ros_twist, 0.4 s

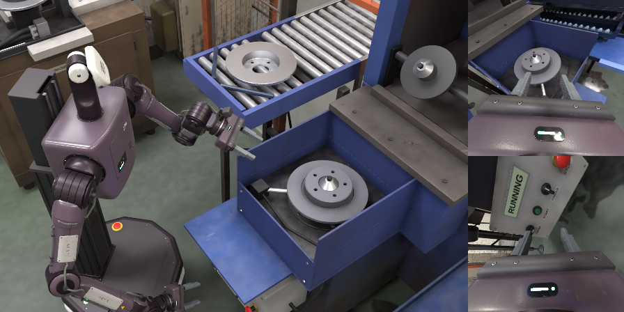R 373 -147 399, 64 64 -42, 9 -61 -79, 60. L 546 78 980, 87 -7 -48, -20 -96 -21, 60. Camera 691 -1074 2149, -13 68 -72, 98 18 0

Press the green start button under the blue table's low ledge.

finished: true
